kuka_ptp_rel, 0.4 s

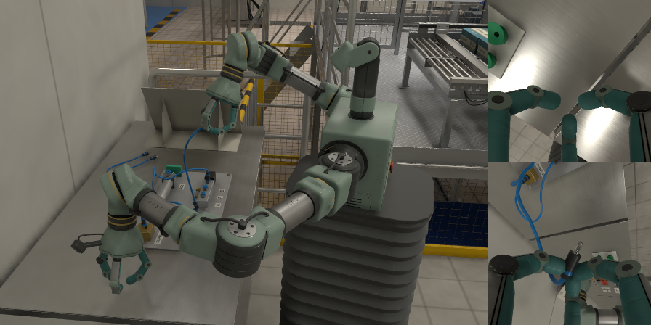R joints 114 0 -69 95 130 -105 -7, 397 170 405, 24 41 -88, -79 61 7, 7, tips 0 -13 132, 4 9 132, -8 9 131. L joints 95 75 -85 91 125 -125 -133, 445 560 188, 4 17 -99, 98 -18 0, 23, tips 0 19 132, 17 -10 133, -16 -10 133. Torso joints 437. Base. Camera -85 1227 912, 30 -84 -46, -94 -34 0

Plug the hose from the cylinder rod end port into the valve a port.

R: PTP_REL {A1 -10.68, A2 -4.89, A3 3.58, A4 -8.32, A5 -7.93, A6 1.14, A7 -19.19}
R: GRIP(18.7)
L: PTP_REL {A1 0.10, A2 -0.01, A3 -0.05, A4 0.22, A5 0.10, A6 -0.14, A7 0.31}
